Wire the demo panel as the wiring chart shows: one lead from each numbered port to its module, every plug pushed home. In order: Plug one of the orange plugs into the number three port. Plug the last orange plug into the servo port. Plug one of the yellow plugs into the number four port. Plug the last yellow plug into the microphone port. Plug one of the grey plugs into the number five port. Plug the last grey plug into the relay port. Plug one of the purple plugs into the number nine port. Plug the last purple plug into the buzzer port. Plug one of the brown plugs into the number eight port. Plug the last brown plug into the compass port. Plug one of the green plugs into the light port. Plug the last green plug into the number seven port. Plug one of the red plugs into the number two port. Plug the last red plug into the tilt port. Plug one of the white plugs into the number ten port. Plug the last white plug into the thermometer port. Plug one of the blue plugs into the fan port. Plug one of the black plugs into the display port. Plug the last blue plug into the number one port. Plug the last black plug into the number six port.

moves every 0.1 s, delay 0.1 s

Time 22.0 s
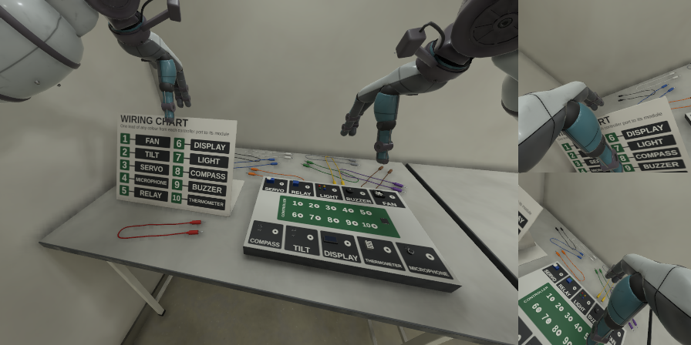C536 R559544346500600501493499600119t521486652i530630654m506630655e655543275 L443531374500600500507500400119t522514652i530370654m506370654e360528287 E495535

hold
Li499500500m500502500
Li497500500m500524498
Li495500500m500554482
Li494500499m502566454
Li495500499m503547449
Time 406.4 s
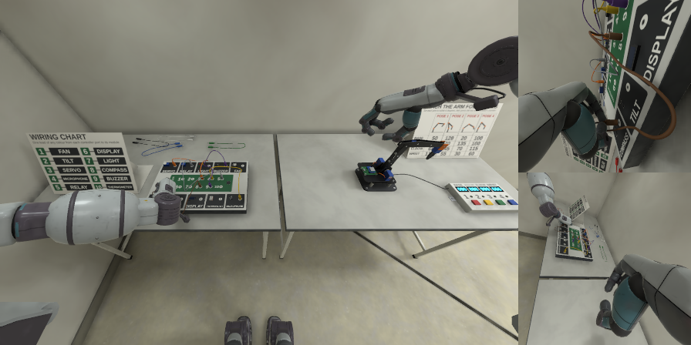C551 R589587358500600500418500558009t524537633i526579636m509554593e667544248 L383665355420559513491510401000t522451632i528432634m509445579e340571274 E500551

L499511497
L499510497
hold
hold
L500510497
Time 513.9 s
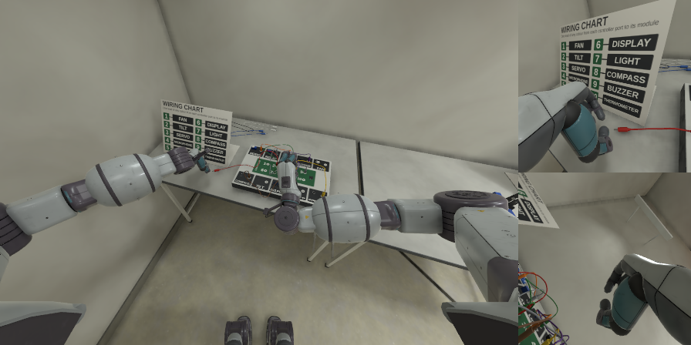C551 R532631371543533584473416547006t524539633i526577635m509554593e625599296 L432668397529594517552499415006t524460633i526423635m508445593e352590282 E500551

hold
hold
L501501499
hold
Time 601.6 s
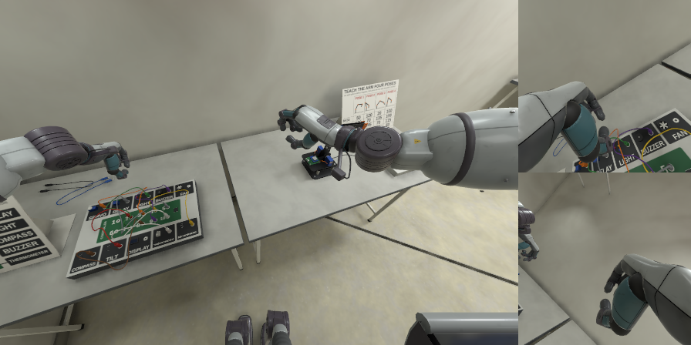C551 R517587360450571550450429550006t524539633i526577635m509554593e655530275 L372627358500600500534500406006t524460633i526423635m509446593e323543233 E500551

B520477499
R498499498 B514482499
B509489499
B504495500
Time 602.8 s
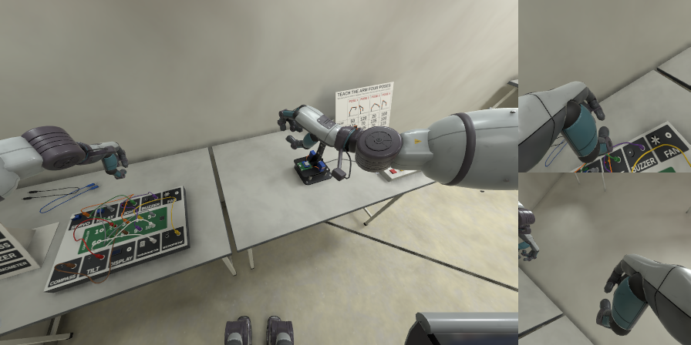C551 R517586360450571550450429550006t524539633i526577635m509554593e657530276 L367628359500600500534500406007t524461633i526422635m509446593e325543234 E500551

L448507512
L448507512501499500500
L449507512501499500500
L449506512500498500500
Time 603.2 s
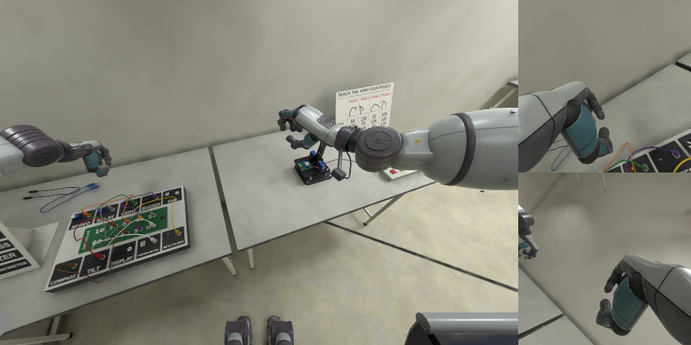C551 R517586360450571550450429550006t524539633i526577635m509554593e658530276 L346631364500600500535500406009t524462633i526421635m509446593e325543233 E500551

L449506512
L449508512
L448509512501498501500
L448508512
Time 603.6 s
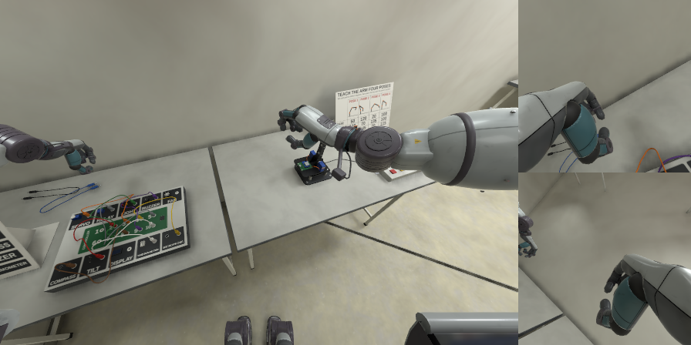C551 R517586360450571550450429550006t524539633i526577635m509554593e658530276 L325634370501600499536499407009t524462633i526421635m509446593e325544235 E500551

L449508512
L450510512500498501500
L450511512e504505521
L450513512e505505524
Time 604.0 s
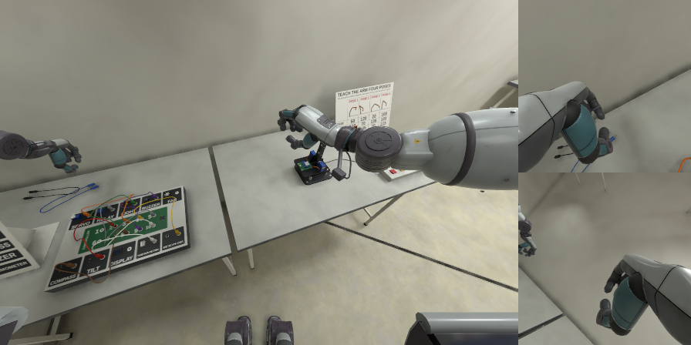C551 R517586360450571550450429550006t524539633i526577635m509554593e658530276 L304638375501600499539499408009t524462633i526421635m509446593e326546241 E500551

L450515512501499501500
L455525510
L460531510501498501500
L472540507
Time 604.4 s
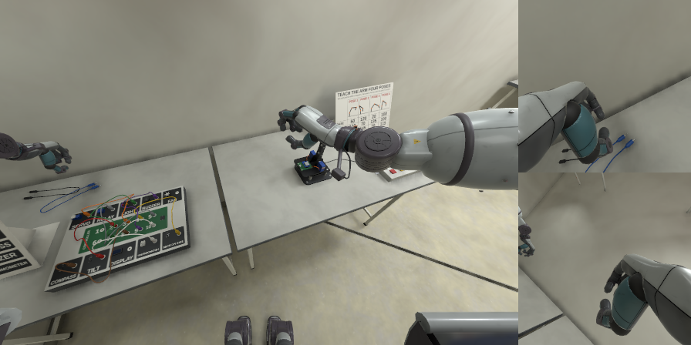C551 R517587360450571550450429550006t524539633i526577635m509554593e657530277 L285646380501600500539499408009t524462633i526421635m509446593e329550253 E500551

L484546504
L493544502
L498536500
L500523499
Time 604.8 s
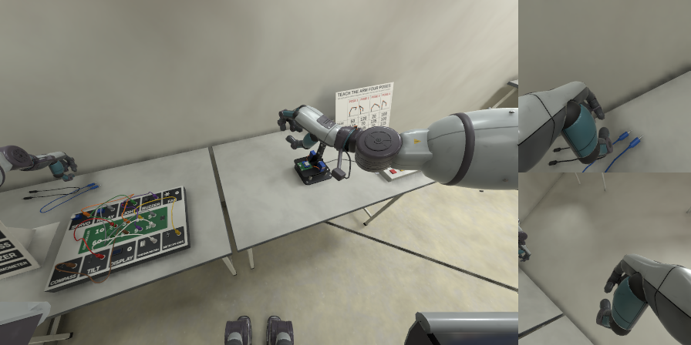C551 R517587360450571550450430550006t524539633i526577635m509554593e658530276 L278663381501600500540500409009t524462633i526421635m509446593e333560264 E500551

L501511500
hold
hold
hold
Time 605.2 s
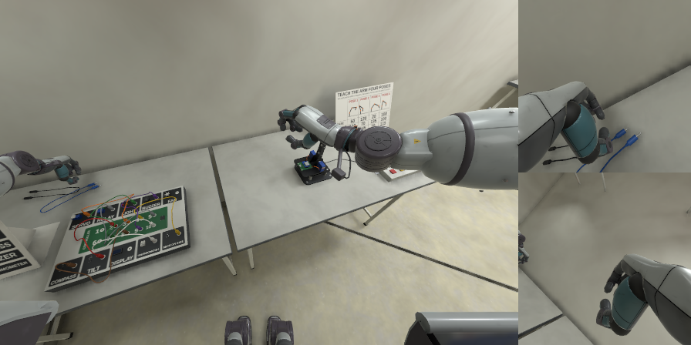C551 R517587361450571550450429550006t524539633i526577635m509554593e658530277 L278667382500600500541500409009t524462633i526421635m509446593e335564266 E500551

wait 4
L500501500
Le500497503
hold
hold
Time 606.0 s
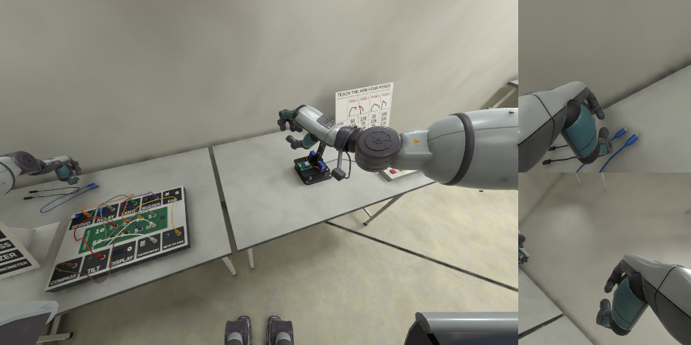C551 R517587360450571550450429550006t524539633i526577635m509554593e658530277 L278668381500600500541500409009t524462633i526421635m509446593e335563266 E500551

hold
L501517500t500501500i499499500
L503533501500499500500t500504500i499496500
L504541501
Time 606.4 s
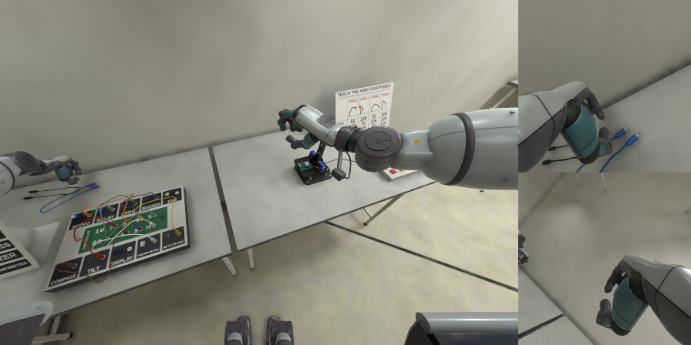C551 R517586360450571550450429550006t524539633i526577635m509554593e657530277 L278669382500600500541500409009t524462633i526421635m509446593e335564268 E500551

L502533502
L500524500
L501517500
L500509499
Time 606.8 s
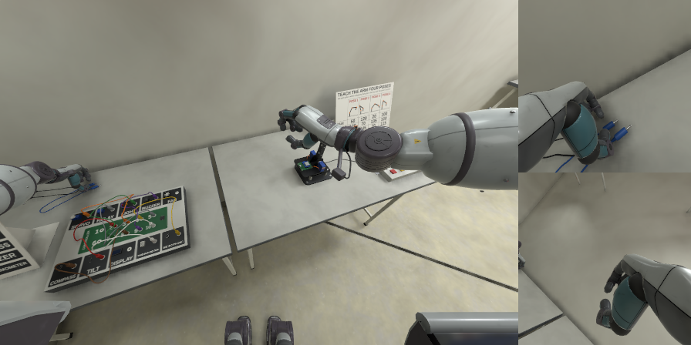C551 R517587360450571550450430550006t524539633i526577635m509554593e658530276 L280683382500600500541500409014t524466633i526417635m509446593e340573272 E500551

hold
hold
hold
Lt501501500
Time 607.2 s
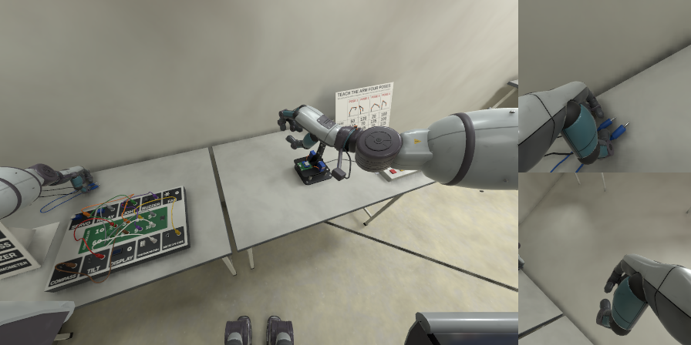C551 R517586360450571550450429550006t524539633i526577635m509554593e657530276 L279685382500600500541500409014t524466633i526417635m509446593e341576273 E500551

hold
hold
hold
Lt500499500i500501500
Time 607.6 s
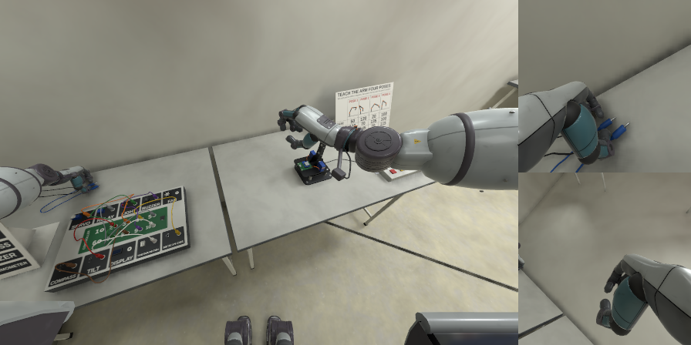C551 R517586360450571550450429550006t524539633i526577635m509554593e657530276 L280685382500600500541500409015t524467633i526417635m509446593e341576273 E500551

Lt500496500i501505500
Lt500495500
Li501505500
Li500504500
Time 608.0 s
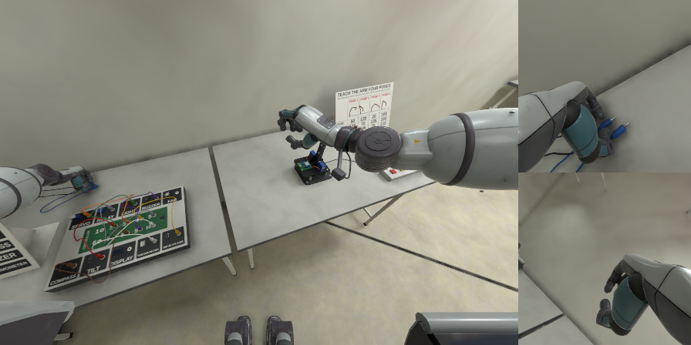C551 R517586360450571550450429550006t524539633i526577635m509554593e657530276 L280685382500600500541500409010t524464633i526421635m509446593e341576273 E500551

Li500504500
Lt499498500i500504500
Lt500497500i501504500
Lt500496500i501504500
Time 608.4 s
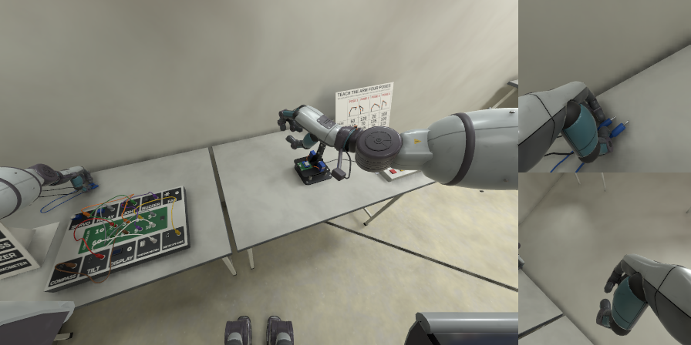C551 R517586360450571550450429550006t524539633i526577635m509554593e658530276 L280685382500600500541500409005t524461633i527426635m509446593e341576273 E500551

Lt500496500i500504500
L500501500t500496500i500504500
Lt500497499i500503499
Lt501493497i501507497m500500496
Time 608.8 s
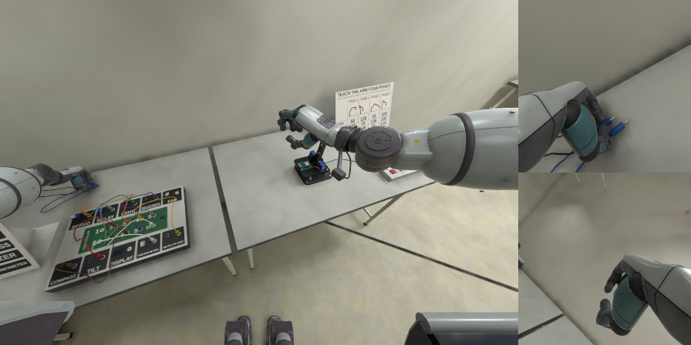C551 R517586360450571550450429550006t524539633i526577635m509554593e657530276 L280685382500600500541500409000t524458634i527430635m509446593e341576273 E500551

Lt502489495i502510495
Lm500500496
Lm500500496
Li502509495m500500496
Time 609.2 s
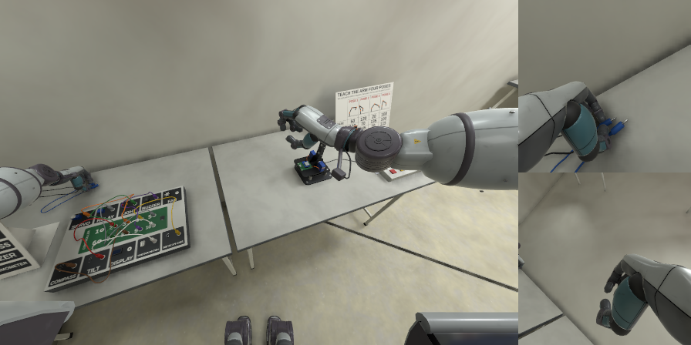C551 R517586360450571550450429550006t524539633i526577635m509554593e658530276 L280685382500600500541500409000t524457633i527431635m509446589e341576273 E500551

Lm500500496
hold
Lm500500496
L500497501
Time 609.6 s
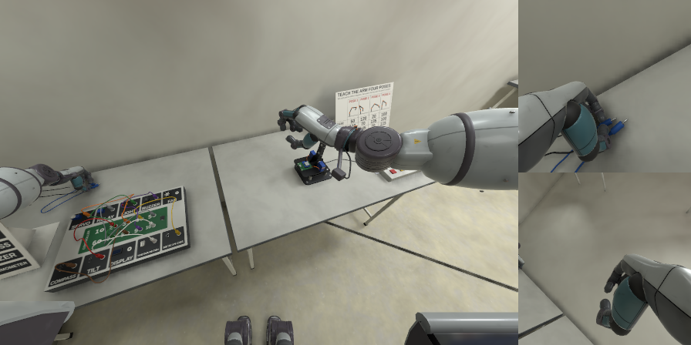C551 R517586360450571550450429550006t524539633i526577635m509554593e657530276 L280686382500600500541500409000t524456633i528431635m509445584e341576273 E500551

L500492500m500500496
L499486500
L499481500m500499498
L501478500
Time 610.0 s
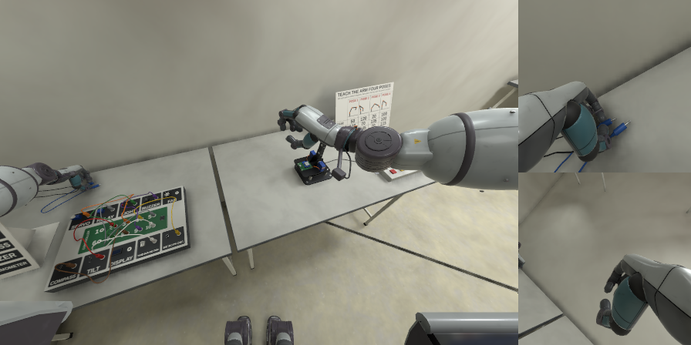C551 R517586360450571550450429550006t524539633i526577635m509554593e658530276 L279683381500600500542500409000t524456633i528431635m509445579e340573272 E500551

L500477500e491480493
L500483500
L500490500
hold
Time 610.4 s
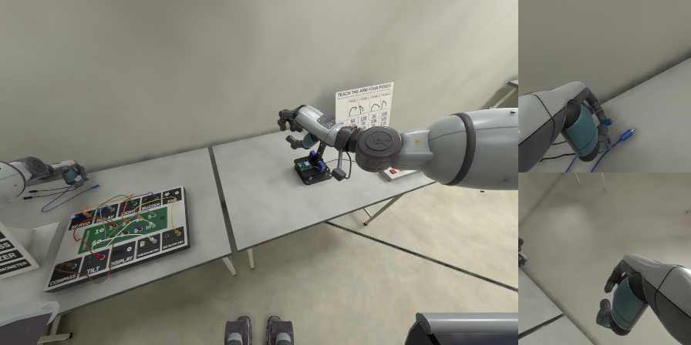C551 R517586360450571550450429550006t524539633i526577635m509554593e658530276 L279674382500600500542501409000t524456633i528431635m509444578e336566269 E500551

hold
hold
L508483500499502502500
L518466498498503504500
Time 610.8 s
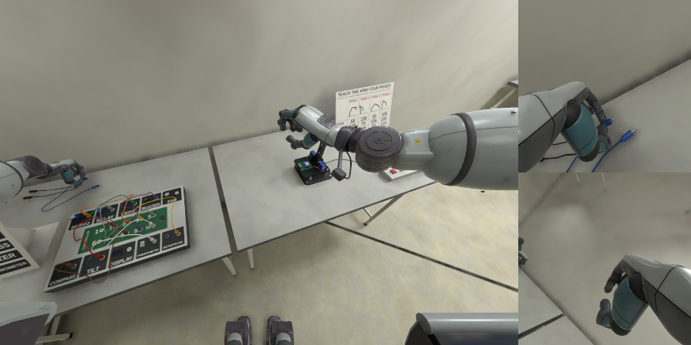C551 R517586360450571550450429550006t524539633i526577635m509554593e658530276 L280673381500600500541500409000t524456633i528431635m509444578e336565268 E500551

L528456496498504506500
L536461493498506507500
L544470493497507508500
L550478494497507509500
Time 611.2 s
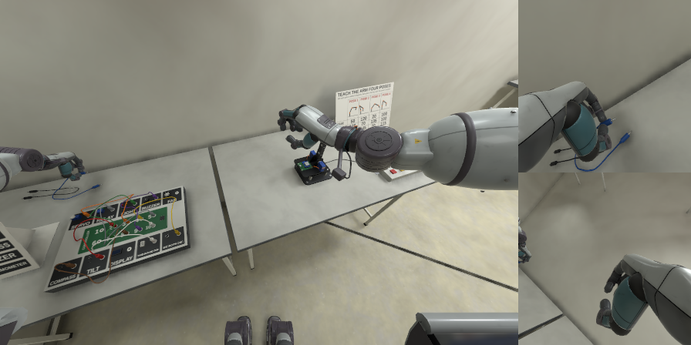C551 R517586360450571550450429550006t524539633i526577635m509554593e658530276 L289658380491600498536501407000t524456633i528431635m509444578e330553258 E500551

L554486494497508510500
L555489493497508511500
L556492492498509512500
L557494492498509513500
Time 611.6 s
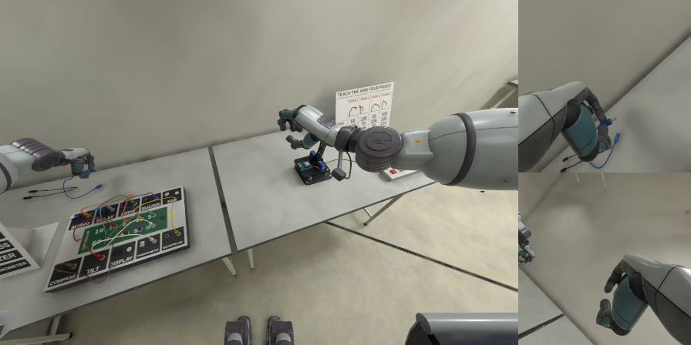C551 R517586360450571550450429550006t524539633i526577635m509554593e658530276 L309651377476597497526503403000t524456633i528431635m509444578e328549249 E500551

L556496492498509514500
L556498493499509514500e501500505
L556500492499509514500e502501509
L556499493500508514500
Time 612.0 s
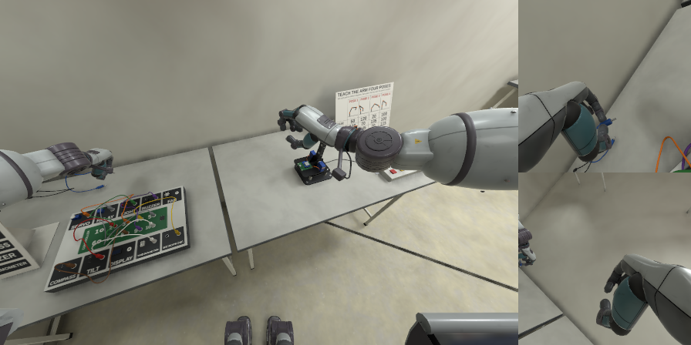C551 R517586360450571550450429550006t524539633i526577635m509554593e658530276 L332648373458591500512506401000t524456633i528431635m509444578e327549248 E500551

L557501492500508514500
L557502492501508513500
L556502491501508513500
L556503491502507513500e509512528
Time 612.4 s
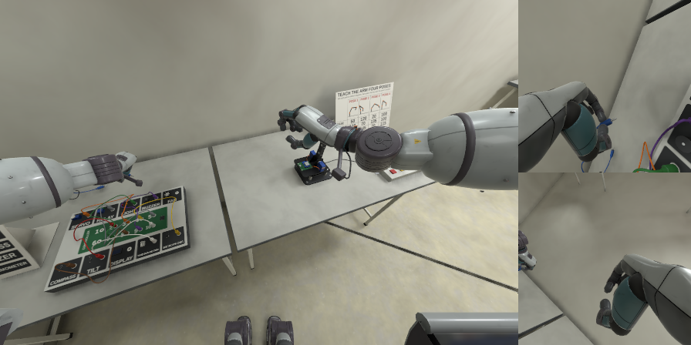C551 R517586360450571550450429550006t524539633i526577635m509554593e658530276 L354648370441581507499509400000t524456633i528431635m509444578e329552254 E500551

L556504492502507513500
L555506493502506512500
L554510492502506511500
L552515492502505510500e521524538
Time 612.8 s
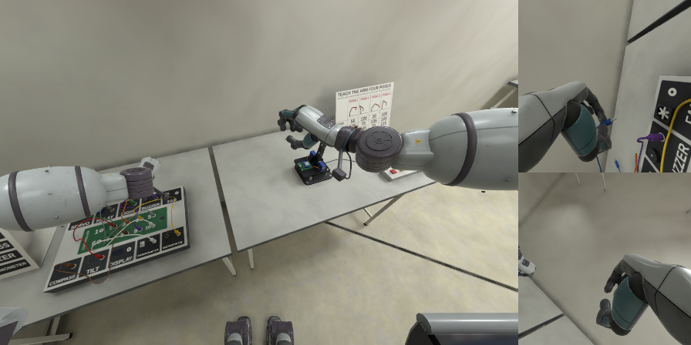C551 R517586360450571550450430550006t524539633i526577635m509554593e658530276 L376648367429569517488511401000t524456633i528431635m509444578e333558265 E500551

L541525493502504509500e522525536
L529533496501503507500e521525529
L514535497e515522518
L504528499e510515509
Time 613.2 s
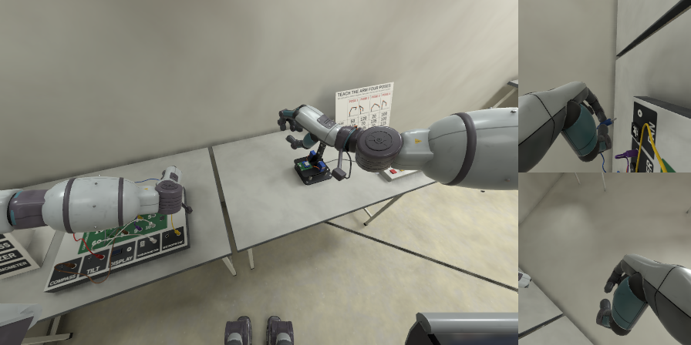C551 R517586360450571550450430550006t524539633i526577635m509554593e657530276 L393657364423559523480512403000t524456633i528431635m509444578e341568278 E500551

L499517499500500500500
L500507500
L500502500
hold
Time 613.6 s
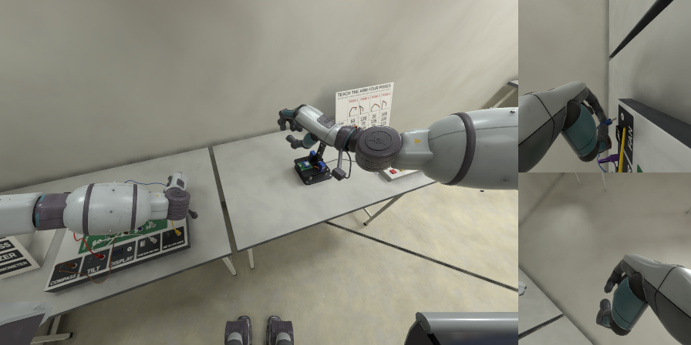C551 R517586360450571550450429550006t524539633i526577635m509554593e658530276 L394665365422558523480512403000t524456633i528431635m509444578e345573281 E500551

hold
hold
hold
hold
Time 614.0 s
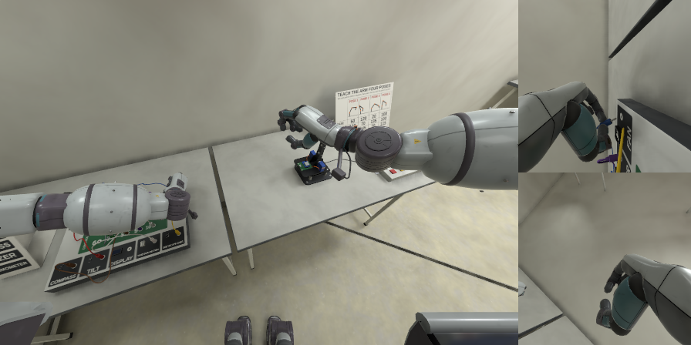C551 R517586360450571550450429550006t524539633i526577635m509554593e658530276 L394665364422559523480512403000t524456633i528431635m509444578e344573281 E500551

hold
hold
hold
hold
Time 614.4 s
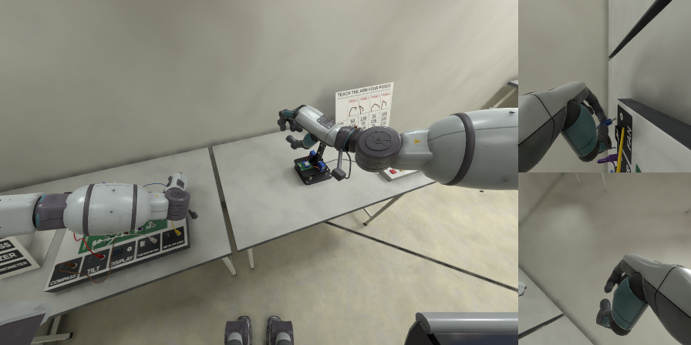C551 R517586360450571550450429550006t524539633i526577635m509554593e658530276 L394665364422559523480512403000t524456633i528431635m509444578e344573281 E500551

hold
hold
hold
hold
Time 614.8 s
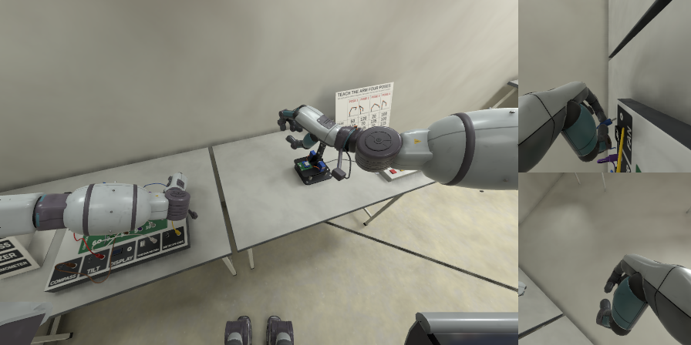C551 R517586360450571550450429550006t524539633i526577635m509554593e658530276 L394665364422559523480512403000t524456633i528431635m509444578e344573281 E500551

L503503499502500500500
L505506497503500500500
L504507497
L500505500501500500500
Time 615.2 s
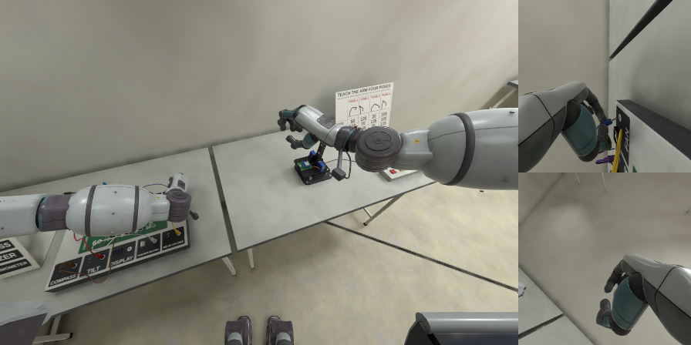C551 R517586360450571550450429550006t524539633i526577635m509554593e658530276 L395666364423558525480514403000t524456633i528431635m509444578e345574281 E500551

L500503502
L502503501
L507500499
L510499497
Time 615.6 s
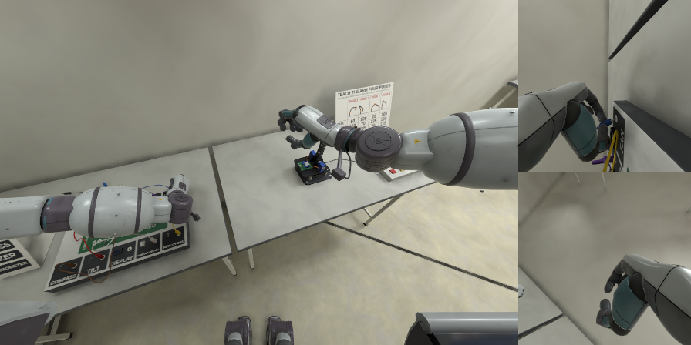C551 R517586360450571550450429550006t524539633i526577635m509554593e658530276 L396668364422558525480515403000t524456633i528431635m509444578e346575282 E500551

L510499498
L507500499
hold
L501500499
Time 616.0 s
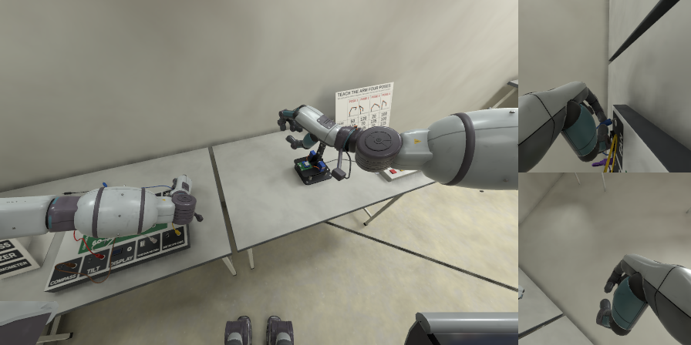C551 R517586360450571550450429550006t524539633i526577635m509554593e657530276 L399668363423558525480515403000t524456633i528431635m509444578e347577283 E500551

L500500500
hold
hold
hold
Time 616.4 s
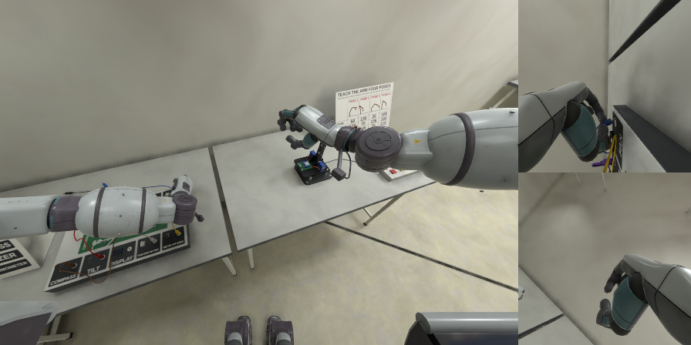C551 R517586360450571550450429550006t524539633i526577635m509554593e658530276 L399668363423558525480515403000t524456633i528431635m509444578e347577283 E500551

L500498500
L500495500
L497495501498500500500
L493497502495500501500e497491500
L491498502494500501500e497490501
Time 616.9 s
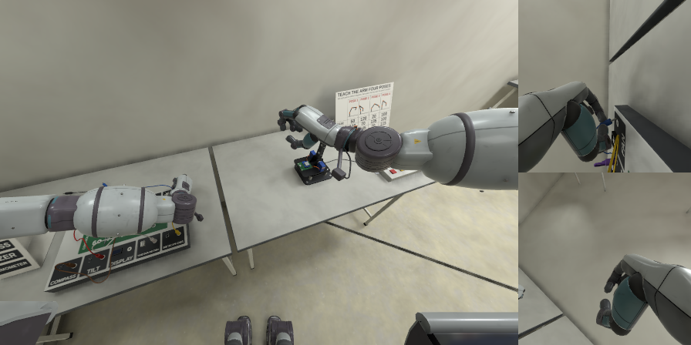C551 R517586360450571550450429550006t524539633i526577635m509554593e658530276 L399666363423558525480514403000t524456633i528431635m509444578e347576283 E500551

L492498503495500501500
L495499502496500500500
hold
hold
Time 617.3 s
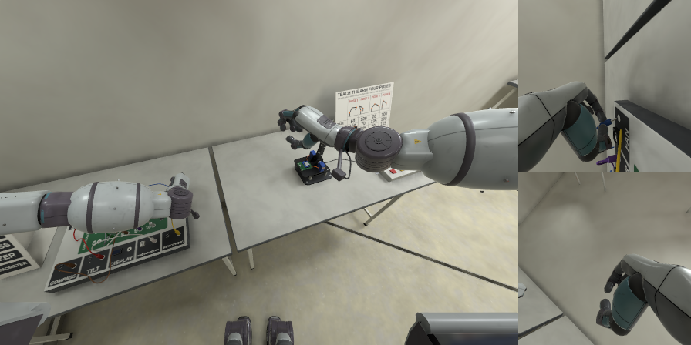C551 R517586360450571550450430550006t524539633i526577635m509554593e658530276 L396666364422559521479507402000t524456633i528431635m509444578e345573283 E500551

hold
hold
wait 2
L500502500
L500504500
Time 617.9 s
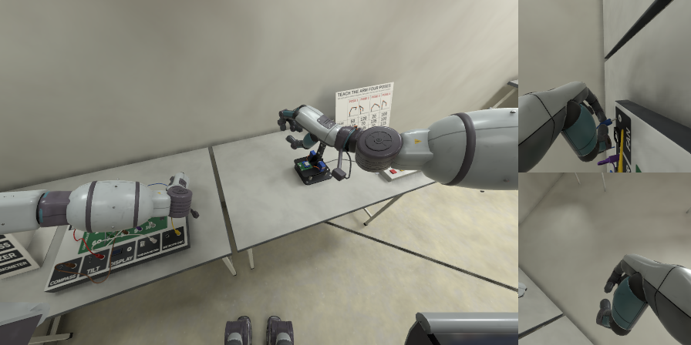C551 R517586360450571550450429550006t524539633i526577635m509554593e658530276 L396666364422559520479506402000t524456633i528431635m509444578e345572283 E500551

L500505500
L500505500
L500504500
L500503500
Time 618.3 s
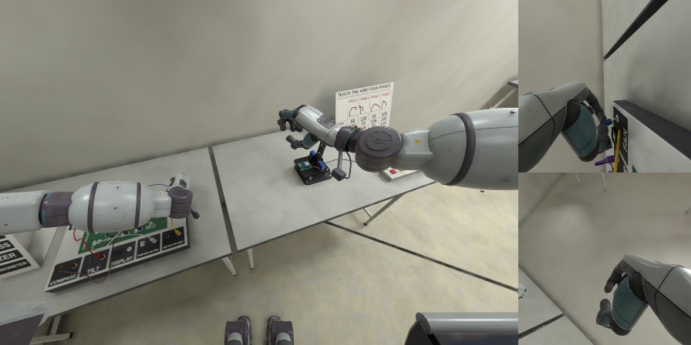C551 R517586360450571550450429550006t524539633i526577635m509554593e658530276 L396667364422559520480506402000t524456633i528431635m509444578e346573283 E500551

L500502500
L501503499
hold
hold
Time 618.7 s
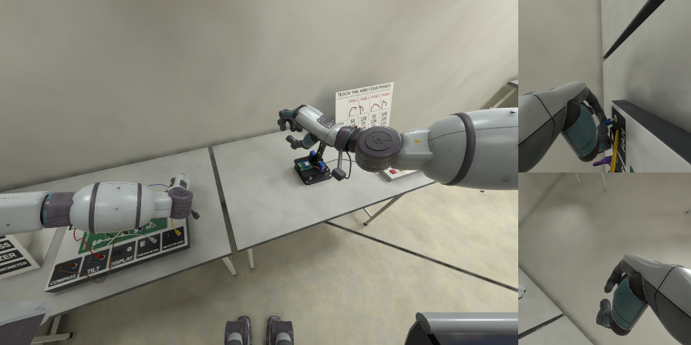C551 R517586360450571550450429550006t524539633i526577635m509554593e658530276 L396668364422559520479506402000t523456633i528431635m509444578e346574283 E500551

L500501500
hold
hold
L501501500
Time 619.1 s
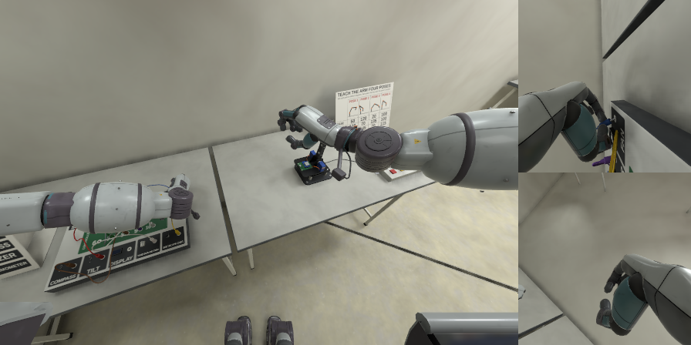C551 R517586360450571550450429550006t524539633i526577635m509554593e658530276 L396668364422559520479506402000t523456633i528431635m509444578e346574283 E500551

L502500500
L502500499
L503500499
L503500499
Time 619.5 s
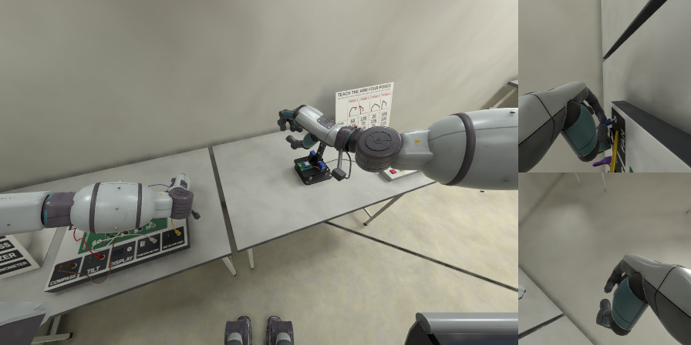C551 R517586360450571550450429550006t524539633i526577635m509554593e658530276 L396668364422559520479506402000t523456633i528431635m509444578e346574283 E500551

L503499499
L502499499
L503500499
hold
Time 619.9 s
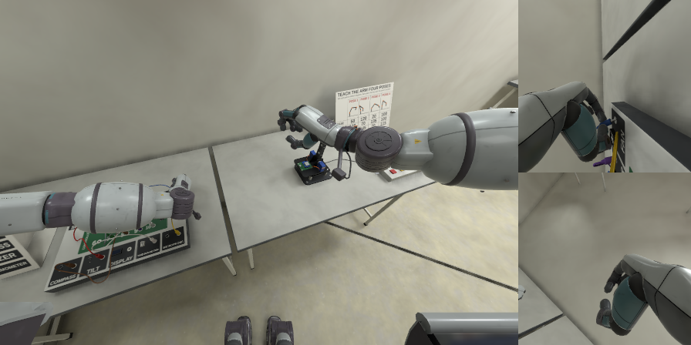C551 R517586360450571550450429550006t524539633i526577635m509554593e658530276 L397668364422559520479506402000t523456633i528431635m509444578e346574283 E500551

L503500499
L503500499
L503500499
L502500500
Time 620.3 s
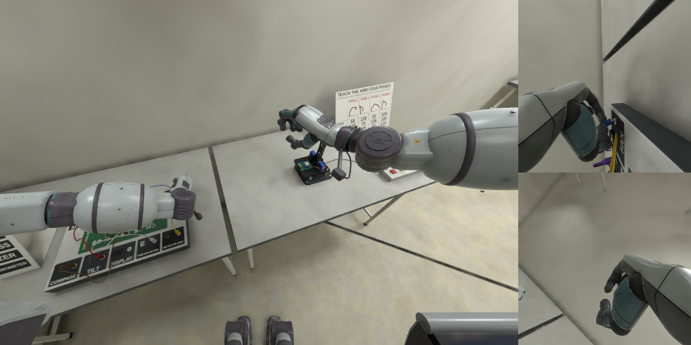C551 R517586360450571550450429550006t524539633i526577635m509554593e658530276 L399668363422559520479506402000t523456633i528431635m509444578e347575284 E500551

L502500500
hold
hold
hold
